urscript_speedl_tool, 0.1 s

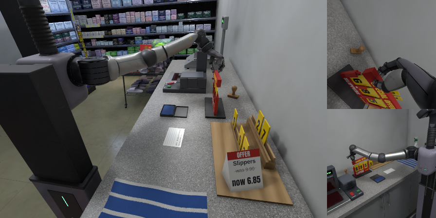R 266 291 883, -5 96 -26, 98 0 -19, 12, tips 13 27 104, 20 51 105, 6 52 106, -8 36 47. Base. Camera 484, -3 50 86, 100 6 0

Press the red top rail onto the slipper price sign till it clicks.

speedl(in_tool([0.022, 0.006, 0.049, -0.15, -0.05, 0.13]), a=5)
rq_move(255)
set_thumb([0.000, 0.000, 0.000])
set_index([0.000, 0.000, 0.000])
set_middle([0.000, 0.000, 0.000])
set_ring([0.000, 0.000, 0.000])
set_base([0.000, 0.000, 0.00])
